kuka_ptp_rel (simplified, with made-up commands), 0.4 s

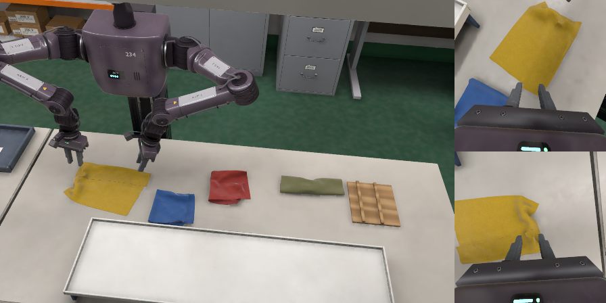R joints 107 47 -124 134 -67 -15 4, 347 -179 906, 14 -3 -99, -19 -98 0, 33. L joints 98 50 -118 134 -48 -15 -83, 340 74 913, 13 -35 -93, -93 -36 0, 34. Torso joints 751. Base. Camera 1401 468 2130, -69 -4 -72, -9 100 3

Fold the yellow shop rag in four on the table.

R: PTP_REL {A1 -0.32, A2 -1.83, A3 -0.78, A4 -3.25, A5 0.02, A6 -0.02, A7 6.80}
L: PTP_REL {A1 -1.72, A2 -6.46, A3 2.30, A4 -6.00, A5 -3.28, A6 -1.74, A7 15.16}
